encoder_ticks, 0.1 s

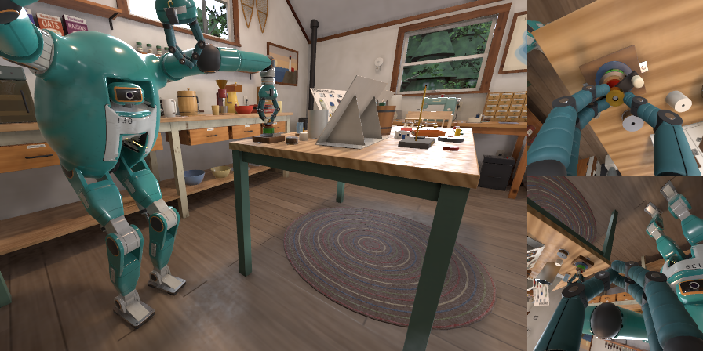R joints 103 53 -44 90 -64 95 31, 482 -47 1063, -20 50 -84, -82 -56 -13, 0, tips 0 -4 144, 12 3 146, -12 3 146. L joints 117 3 103 98 -89 -92 155, 491 426 889, 1 1 -100, 62 78 1, 17, tips 0 19 145, 12 -15 146, -12 -14 146. Torso joints 407. Base. Camera 945 -552 936, -43 86 -29, 90 44 -2
3223,2655,1552,3074,1318,3132,2396,0,0,-4,144,12,3,146,-12,3,146,3383,2078,3219,3164,1036,997,3815,17,0,19,145,12,-15,146,-12,-14,146,407,0,0,2048

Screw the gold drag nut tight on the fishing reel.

3223,2655,1552,3074,1318,3132,2396,0,0,2,141,12,-1,144,-12,-3,143,3383,2078,3218,3165,1036,998,3815,2,0,8,140,12,-6,143,-12,-4,142,407,0,0,2048
